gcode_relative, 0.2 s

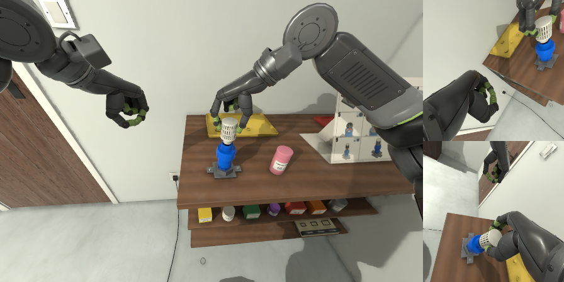R 530 -104 1014, 0 0 -100, 51 86 0, 34, tips 14 21 124, 24 69 125, 6 70 125, -10 43 56, -22 42 51. L 549 130 1014, 0 0 -100, -87 50 0, 0, tips 17 -40 106, 19 -50 107, 7 -44 67, -10 -42 59, -21 -41 54. Base. Head -8 22. Camera 223 -12 1204, 79 -12 -61, -13 -99 3

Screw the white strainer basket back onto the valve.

T1 G91 G1 X-0.4 Y0.1 Z-1.1 A0.0 B0.0 C0.0 S19.1
